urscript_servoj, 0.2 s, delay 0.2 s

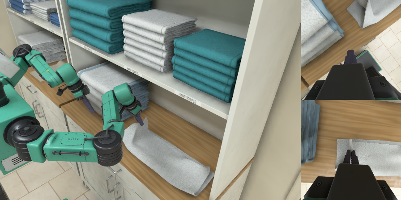R joints 88 54 -87 112 70 -80 59, 549 -190 93, 39 -1 -92, 0 -100 1, 3. L joints 114 38 -97 133 91 -74 65, 401 -3 143, 29 -18 -94, -53 -85 0, 0. Torso joints 680. Camera -37 -865 810, 58 60 -55, 72 -69 0
servoj([1.5383, 0.9510, -1.5192, 1.9631, 1.2173, -1.3996, 1.0326]) # right
rq_move(245) # right
servoj([1.9830, 0.6595, -1.6849, 2.3294, 1.5804, -1.2960, 1.1308]) # left
rq_move(255) # left
set_torso([0.680])

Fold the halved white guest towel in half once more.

servoj([1.5924, 1.1697, -1.4316, 2.0294, 1.2261, -1.4056, 0.8704]) # right
rq_move(241) # right
servoj([1.9822, 0.6590, -1.6859, 2.3281, 1.5794, -1.2960, 1.1301]) # left
